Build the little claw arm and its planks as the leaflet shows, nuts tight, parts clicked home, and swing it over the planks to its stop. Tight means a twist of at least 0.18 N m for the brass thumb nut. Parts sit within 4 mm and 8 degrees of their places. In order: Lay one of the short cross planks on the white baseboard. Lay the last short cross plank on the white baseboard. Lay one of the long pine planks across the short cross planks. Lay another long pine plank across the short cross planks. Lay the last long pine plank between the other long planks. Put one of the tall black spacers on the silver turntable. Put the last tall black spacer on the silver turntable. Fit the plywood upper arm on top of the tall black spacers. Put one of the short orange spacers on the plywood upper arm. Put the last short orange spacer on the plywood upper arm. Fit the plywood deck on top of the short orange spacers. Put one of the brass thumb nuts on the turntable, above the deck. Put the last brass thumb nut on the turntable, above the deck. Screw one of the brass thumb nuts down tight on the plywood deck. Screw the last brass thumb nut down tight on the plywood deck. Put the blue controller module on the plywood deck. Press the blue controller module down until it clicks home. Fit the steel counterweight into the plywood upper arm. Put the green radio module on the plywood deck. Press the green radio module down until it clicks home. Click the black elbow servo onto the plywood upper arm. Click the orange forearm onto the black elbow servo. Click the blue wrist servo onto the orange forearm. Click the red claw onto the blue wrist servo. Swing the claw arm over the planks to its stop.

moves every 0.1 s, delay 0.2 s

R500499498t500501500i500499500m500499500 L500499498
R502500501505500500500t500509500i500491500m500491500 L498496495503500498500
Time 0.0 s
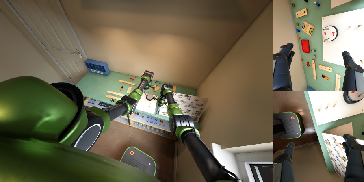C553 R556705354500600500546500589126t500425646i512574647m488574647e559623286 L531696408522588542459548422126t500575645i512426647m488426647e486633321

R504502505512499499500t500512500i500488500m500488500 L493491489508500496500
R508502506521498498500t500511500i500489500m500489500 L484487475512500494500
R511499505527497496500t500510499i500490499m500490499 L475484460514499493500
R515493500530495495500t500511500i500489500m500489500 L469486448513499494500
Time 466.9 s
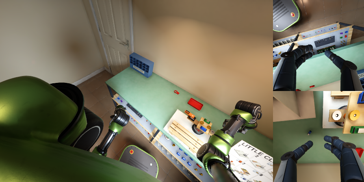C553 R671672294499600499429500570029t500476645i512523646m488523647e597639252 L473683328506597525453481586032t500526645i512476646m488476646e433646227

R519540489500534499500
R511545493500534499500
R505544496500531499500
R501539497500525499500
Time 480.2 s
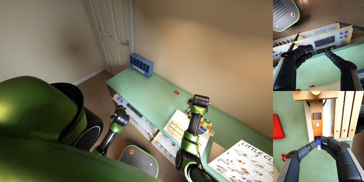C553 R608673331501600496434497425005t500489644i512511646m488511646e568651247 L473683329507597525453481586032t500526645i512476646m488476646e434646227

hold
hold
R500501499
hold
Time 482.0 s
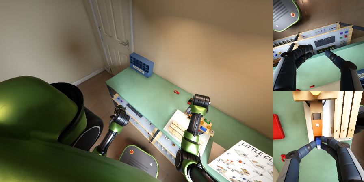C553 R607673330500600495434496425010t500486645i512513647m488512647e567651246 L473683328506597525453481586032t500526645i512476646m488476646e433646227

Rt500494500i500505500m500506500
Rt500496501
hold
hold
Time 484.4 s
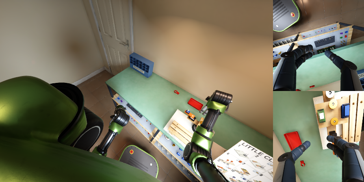C553 R633664328501600495424497435044t500469646i512530647m488530647e579646254 L473683328506597525453481586032t500526645i512476646m488476646e433646227

R497499502500500500500 B521533535
B527543546
R496500506 B530550553
B531552555
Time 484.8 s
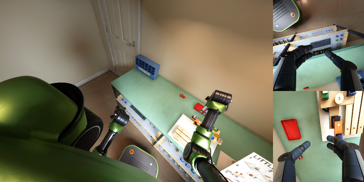C552 R631664329500600496424497435044t500469646i512530647m488530647e577646255 L472683329506597526453480586032t500526645i512476646m488476646e432646228

B529549552
B525541545
B519530534
B511517520
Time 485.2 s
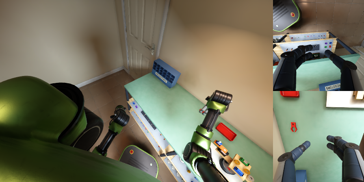C553 R633664327501600495424497435044t500469646i512530647m488530647e579646251 L473683327507597525453481586032t500526645i512476646m488476646e433645224

hold
hold
hold
hold
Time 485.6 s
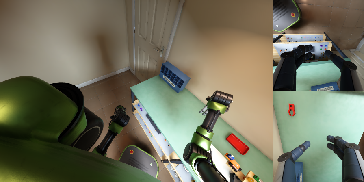C553 R633663327500600495424497435044t500469646i512530647m488530647e579646252 L473683328507597525453481586032t500526645i512476646m488476646e433645226

hold
hold
hold
hold
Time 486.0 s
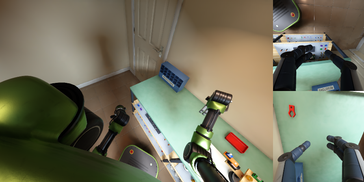C553 R632664328500600495424497435044t500469646i512530647m488530647e579646253 L473683328506597525453481586032t500526645i512476646m488476646e433646226

hold
hold
hold
hold
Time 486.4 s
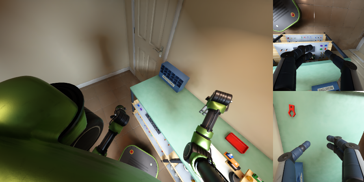C553 R632664328500600495424497435044t500469646i512530647m488530647e578646254 L473683328506597525453481586032t500526645i512476646m488476646e433646227

R512508498500502500500
R526517497501504500500
R541527495501506500500
R549532495502507500500
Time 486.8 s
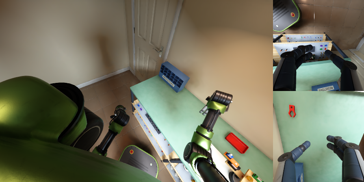C553 R636666328500600495423497436044t500469646i512530647m488530647e580646253 L473683328506597525453481586032t500526645i512476646m488476646e433646226

R553535494502508499500
R554535494502509499500
R554535494502509499500
R554535495502508499500
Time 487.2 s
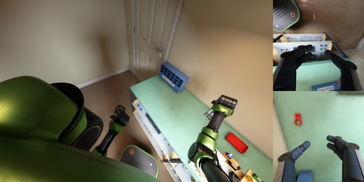C553 R653678327499600497418498443044t500469646i512530647m488530647e586643253 L473683328506597525453481586032t500526645i512476646m488476646e433646226

R553536495502508499500
R551536495502508499500
R542533495502507499500
R530529496502505499500
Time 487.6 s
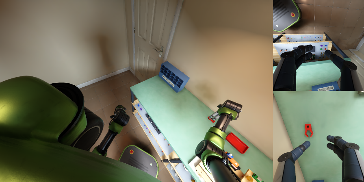C553 R671691325499600498413498452044t500469646i512530647m488530647e596637256 L473683328506597525453481586032t500526645i512476646m488476646e433646226

R516518498
R507508499
hold
hold
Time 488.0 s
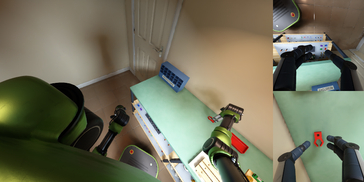C553 R679698324499600500411499455044t500469646i512530647m488530647e601633258 L473683328506597525453481586032t500526645i512476646m488476646e432646226

R499499499500500499500
hold
hold
R499509500
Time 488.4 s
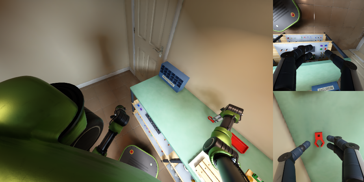C553 R680699324500600500410500455044t500469646i512530647m488530647e601633258 L473683328506597525453481586032t500526645i512476646m488476646e432646226

R498520500
R498525499
R498523499
R499517500
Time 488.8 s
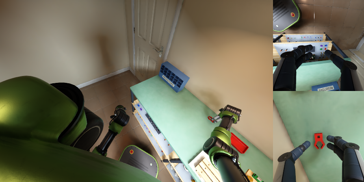C553 R679704324500600500410500455044t500469646i512530647m488530647e601633258 L473683328506597525453481586032t500526645i512476646m488476646e433646226

R499513500
R499507499
hold
hold
